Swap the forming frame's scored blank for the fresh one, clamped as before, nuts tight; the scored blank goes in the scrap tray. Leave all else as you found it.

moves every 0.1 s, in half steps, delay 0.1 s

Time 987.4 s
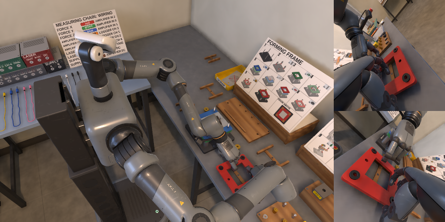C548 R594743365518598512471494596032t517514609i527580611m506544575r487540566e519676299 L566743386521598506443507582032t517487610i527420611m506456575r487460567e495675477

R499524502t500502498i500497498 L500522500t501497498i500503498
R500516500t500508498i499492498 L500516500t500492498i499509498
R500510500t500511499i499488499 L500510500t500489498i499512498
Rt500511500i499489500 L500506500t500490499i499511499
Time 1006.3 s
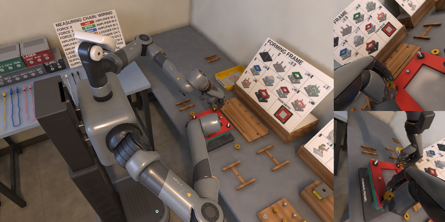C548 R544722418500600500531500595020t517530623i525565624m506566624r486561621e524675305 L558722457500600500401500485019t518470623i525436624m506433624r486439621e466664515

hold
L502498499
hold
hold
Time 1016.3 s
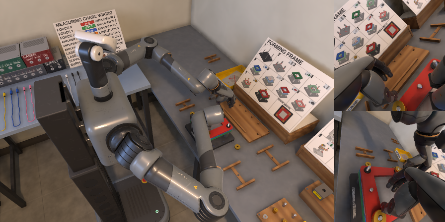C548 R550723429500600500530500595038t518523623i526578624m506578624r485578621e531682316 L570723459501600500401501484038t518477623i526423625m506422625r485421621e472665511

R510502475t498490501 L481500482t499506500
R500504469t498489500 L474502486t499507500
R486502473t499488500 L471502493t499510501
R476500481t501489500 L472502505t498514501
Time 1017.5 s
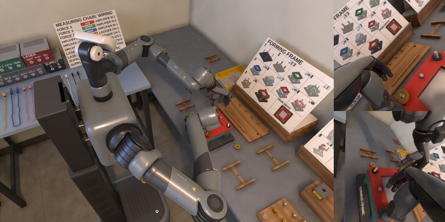C548 R544723428500600500530500595053t520508624i526578624m506578624r485578621e529682314 L566723463501600500401501484052t513491624i526423625m506422625r485421621e467664514

R533500514t497511500 L526502481t505494500
R535500501t495509499 L517502473t505494500
R531502483t495504499 L507500463t507494500
R522500473t498499500 L490500461500500500500
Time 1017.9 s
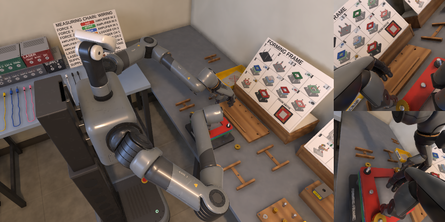C548 R550724430500600500530500595041t517520623i526578624m506578624r485578621e531682317 L570724460500600500401500484044t515482623i526423625m506422625r485421621e472665511

R508498469t500496500 L476500473t504500500
R497500472t501494501 L472500489t500502500
R487502481t501494500 L472500503t498503501
R477502485t502491501 L476500513
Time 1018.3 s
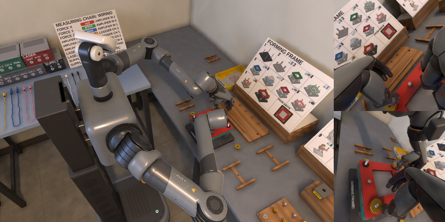C548 R552723424500600501530499595039t515522623i526578624m506578624r485578621e529679312 L566723455501600500401501484042t521480623i526423625m506422625r485421621e472666510

R470502489t503489501 L480502520t495506501
R463502500t504487501 L484502531t493507500
R460500513t507490501 L488502540t490509500e481492513
R469498525t506497500 L496504547t489510500e486490510
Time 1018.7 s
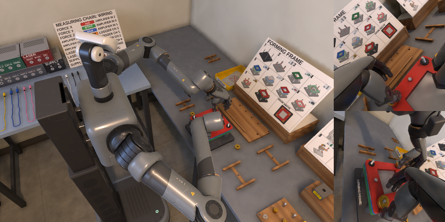C548 R547724422500600500530500595051t515510624i526578624m506578624r485578621e527679309 L564723456501600499401501485042t526480624i526423625m506422625r485421621e469665513

R484500531t503500500 L509506547t484507499e491492506
R501504533t499504500 L521516534501500502500t487502499
R516504529t498506500 L534514512t491500499
R524500519 L536500486t502497500
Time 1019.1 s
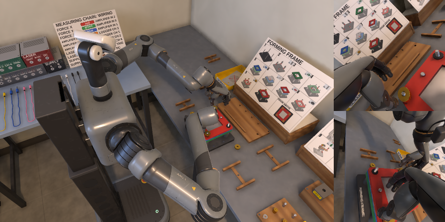C548 R544724429500600500530500595050t519511624i526578624m506578624r485578621e529682314 L566724464500600499401500483050t511489623i526423625m506422625r485421621e467664514

R531498506t497505500 L526496472t506496501
R534500497t495503500 L516498469t506496501
R535500484 L505500465t506498501
R526500472t496499500 L490500463t505500500
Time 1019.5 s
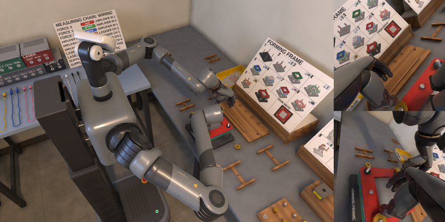C548 R550724430500600500530500595043t517518624i526578624m506578624r485578621e531683317 L571724459500600500401500484044t514483624i526423625m506422625r485421621e472665510

R512500466t499498500 L475500469t504502500
R497498466t501498500 L466500482t501502500
R483500469 L461500500t499501500e481492515
R474502472t501505500i500496501m500496501r500495500 L459500511t499495500i499506500m500506500r500506500
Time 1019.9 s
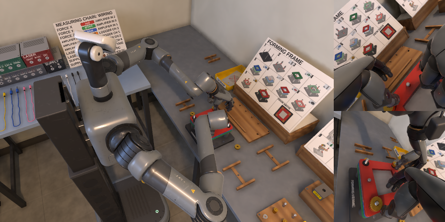C548 R552724423500600500530500595045t516516624i526578624m506578624r485578621e528680311 L566724454501600500401501484046t518484624i526423625m506422625r485421621e473666510

R460502475 L459502515
R460504482500482500500i500495500m500495500r500496500 L467504517t499499500i500501500m500501500r501506499
R478504489498446501500t501505499i500496499m500498499r500498500 L482502511t499493499i500504499m500502499r500502499
R497502497498426501500t501511498i499493499m500497499r501494500 Lt500487498i499507499m500504499r501506500
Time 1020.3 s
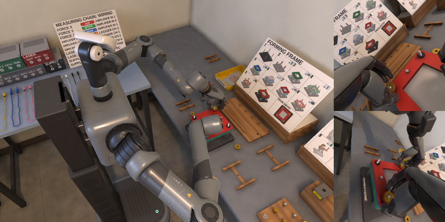C548 R544724418501600500520500598035t516521624i526573625m506573625r485573621e524677305 L558724457501600500401501484038t517481624i526427625m506426625r485428621e466665515

R504498499501444502500t500501500i500497500m500497500r500497500 L504502499500494500500t500499500i500503500m500503500r500502500
R502498499502474501500t500502501i500496501m500492501r500494500 L504502499500492500500t500498500i500504500m500504500r500505500
R500498500500496500500t500496501i500496501m500496501r500494500 L499500498500500500500t500503500i500504500m500504500r500505500
R500498500498516501500i500495500m500495500 L498498499500516500500m500505500
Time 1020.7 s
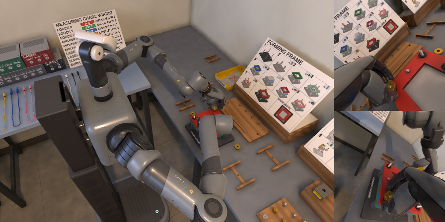C548 R544724418501600501487499599025t517526624i525568625m506568625r486567621e527673307 L558724457501600500402501481027t517475623i525433625m506431624r486433621e466665515

R499500502498554501500t500506499i500496499m500498499r500495500e478544487 L498500501501554502500t500502500i500503500m500504500r500503500
R501500502500586500500t501516496i499492497m500496498e468572490 L499502502501586502500t500498500i500501500m500499500
R501498502501590498500t502524493i499489496m500494497 L497500503500588500500t501489498i500505498m500501499r500503500e483452513
R501498502501580498500t503522493i499489496m500493497 L497498503500578500500t502480495i499510497m500504498
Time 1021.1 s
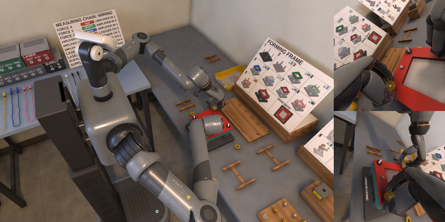C548 R544725418499600500531501595020t515528623i525563624m506566624r486561621e523681306 L557725457500600500403500525024t517475623i525435625m506434624r486437621e463662517

R503498503501574498500t505519494r500498500 L499498504500574500500t502478493i499513496m500506498
R507498502499572498500t505520494i499489497m500491497 L501498504500572500500t501482494m500506498
R508498500498574499500m500489497 L503498503501572502500t500481494i499516495m500508498r500502500e524520487
R508498500498570499500t505521493i499489497 L502498501501568502500e525552485
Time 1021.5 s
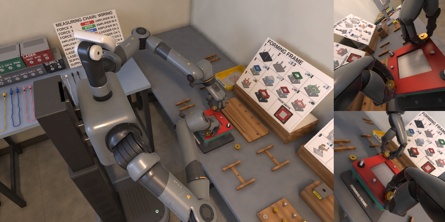C548 R544724419500600500576500565017t515530623i525561624m506567625r486560621e522692311 L557724457500600500430500572019t519470622i525435625m506434624r486439621e464655516

R508498498499544498500m500488496r500499500 L501498502498544501500
R507498496499516498500t506519494i499492497m500489496 Lt499481494
Rt506517495i500495498m500492497
Rt505514497i500496499m500493498 L502500499502502501500
